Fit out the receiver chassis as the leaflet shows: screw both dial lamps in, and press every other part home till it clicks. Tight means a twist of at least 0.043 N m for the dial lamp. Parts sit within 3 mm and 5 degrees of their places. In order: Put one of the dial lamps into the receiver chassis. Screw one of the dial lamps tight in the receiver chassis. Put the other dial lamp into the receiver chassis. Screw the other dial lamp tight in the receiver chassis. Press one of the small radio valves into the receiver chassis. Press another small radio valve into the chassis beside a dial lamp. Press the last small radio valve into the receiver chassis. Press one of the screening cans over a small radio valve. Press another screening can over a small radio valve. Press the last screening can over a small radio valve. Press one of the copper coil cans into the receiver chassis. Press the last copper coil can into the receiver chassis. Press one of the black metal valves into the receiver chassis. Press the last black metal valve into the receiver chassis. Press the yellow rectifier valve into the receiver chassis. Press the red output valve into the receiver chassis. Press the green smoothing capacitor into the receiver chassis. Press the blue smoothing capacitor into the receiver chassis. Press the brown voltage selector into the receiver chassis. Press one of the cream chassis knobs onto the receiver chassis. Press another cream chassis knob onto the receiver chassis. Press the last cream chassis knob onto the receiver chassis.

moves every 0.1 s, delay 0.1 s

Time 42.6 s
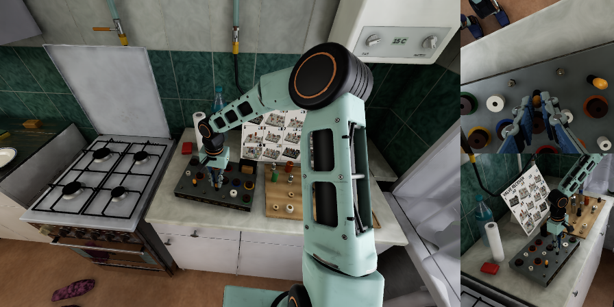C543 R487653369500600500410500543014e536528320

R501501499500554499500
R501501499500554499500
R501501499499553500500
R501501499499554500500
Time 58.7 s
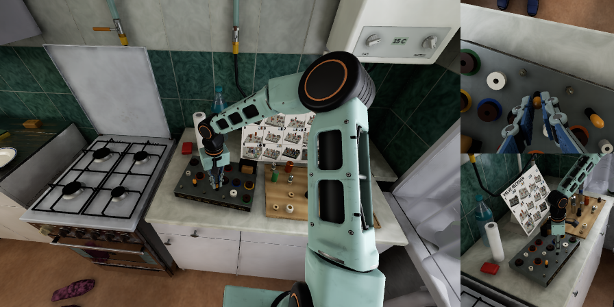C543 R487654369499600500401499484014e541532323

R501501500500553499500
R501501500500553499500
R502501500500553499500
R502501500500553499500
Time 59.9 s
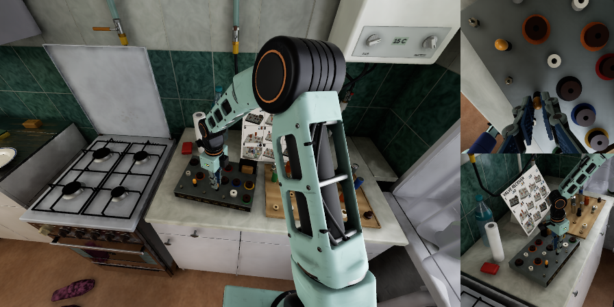C543 R486654369499600501564500576014e520524313

R502501497499553500500
R501501497499552499500
R501501497499553499500
R501501497499553500500
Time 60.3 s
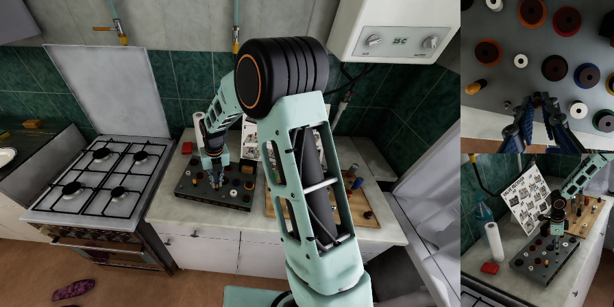C544 R486654369500600501599500517014e515524311

R500501497499552500500
R500501497499553500500
R500501497499553500500
R499501497500553500500
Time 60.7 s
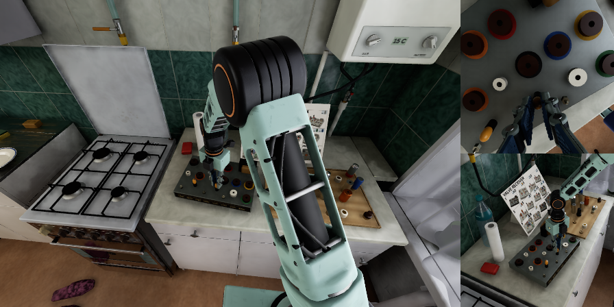C544 R487654369500600500580501440014e508524308

R499501497500551500500
R499501498500542500500
R499501498499532500500
R499501498499528500500
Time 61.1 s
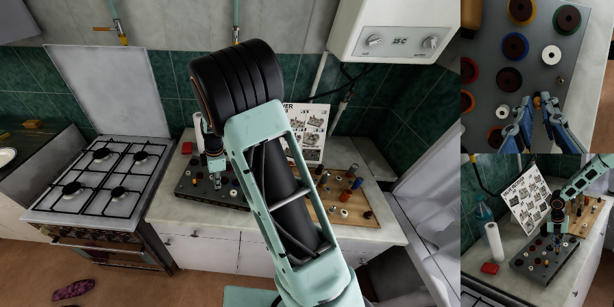C543 R487654369500600501519501402014e501525305

R499501498500526500500
R499501498500526500500
R499501499500527500500
R499501499500527500500
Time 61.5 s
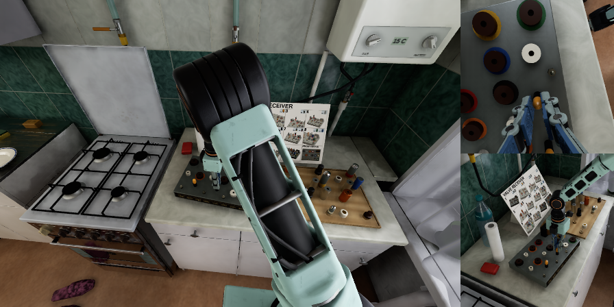C543 R487654369500600500477500403014e497526303

R499501499500526500500
R499501499500520500500
R500500500500497500500
hold
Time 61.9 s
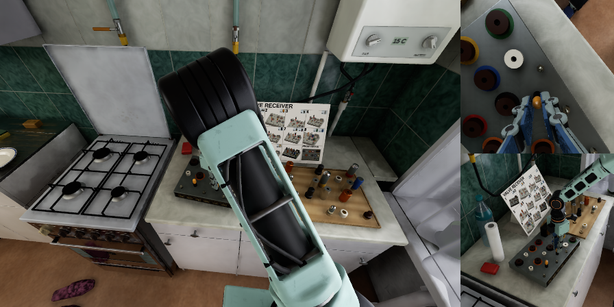C543 R487654369500600501445501417014e495527302

hold
hold
hold
R500500500500507500500
R500500500500515500500
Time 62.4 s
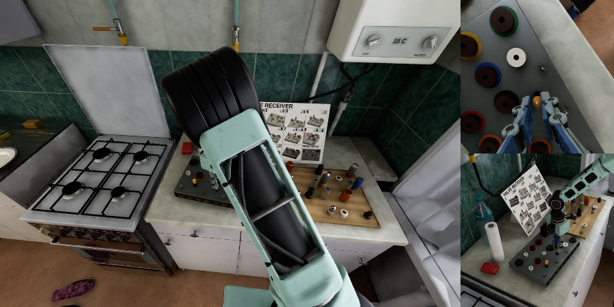C543 R487654369500600501451500413014e495527302

R500500500500517500500
R500501500500516500500
R500501500500510500500
hold
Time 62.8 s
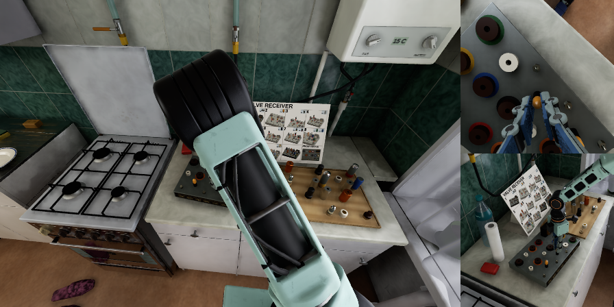C543 R487654369500600501433500426014e493527302

hold
R500501500500500500514
R500501500500500500511
hold
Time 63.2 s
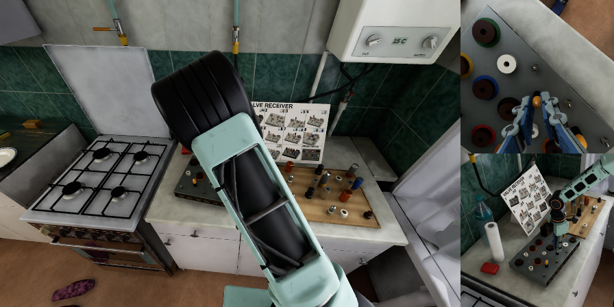C543 R487654369500600501431500428015e493527301

hold
hold
hold
R501487500
R502475500
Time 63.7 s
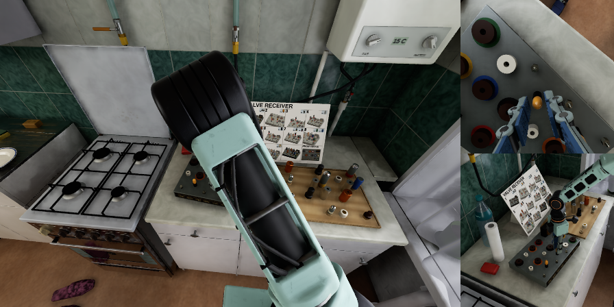C543 R487654369500600501431500428025e493527301

R508466503500496500500
R516466508500491500510
R528475516500487500500
R538487520499484500500
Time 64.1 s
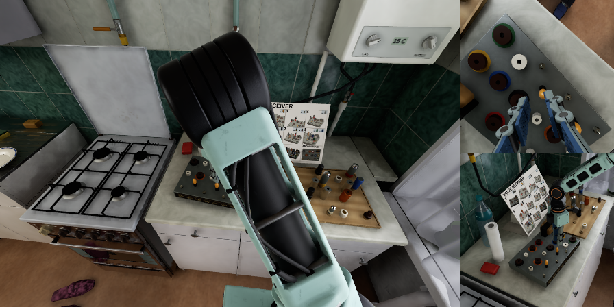C543 R490641370500600501436501423027e498522297

R543496522499483499500
R545501522500482499500
R544503522500482500500
R545504523500483500500
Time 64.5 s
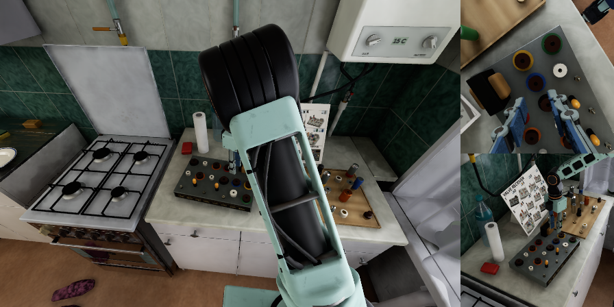C543 R511638381500600500460500408035e509523307

R544505523500483500500
R543505522500483500500
R543506523501482500500
R543508524501482500500
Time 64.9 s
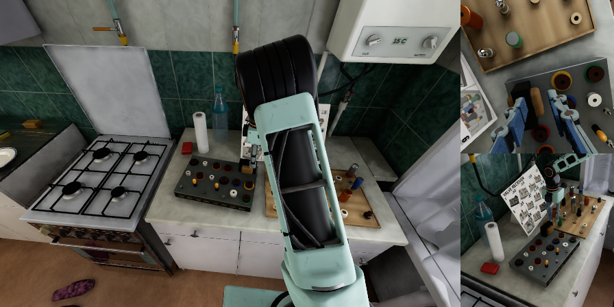C543 R527640389500600499482499402035e516526314

R541509523500483500500
R540512522500482500500
R535515519501482500500
R528516515501483500500
